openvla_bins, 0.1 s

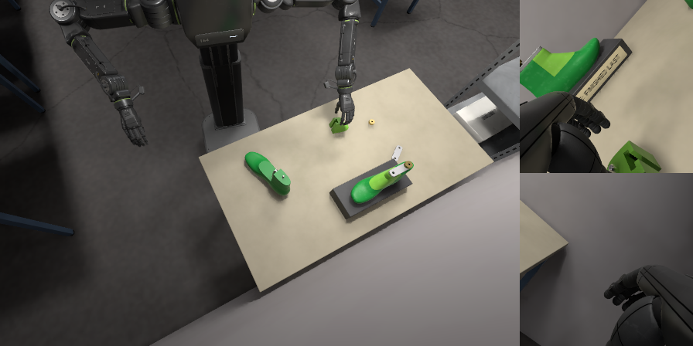R -450 -144 974, 12 63 76, 40 67 -62, 73, tips 12 -4 105, 17 81 106, 3 82 105, -11 82 102, -23 82 89. L 376 -265 1188, 0 46 89, -24 -86 44, 61, tips 13 -5 106, 17 -77 106, 4 -80 106, -10 -82 102, -23 -82 89. Base. Camera 1099, 3 -37 -93

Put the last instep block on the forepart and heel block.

128 128 128 128 128 128 230 128 128 128 128 128 128 128 128 128 128 128 128 128 128 128 128 133 140 128 128 128 227 128 128 128 128 128 128 128 128 128 128 128 128 128 128 128 128 128 128
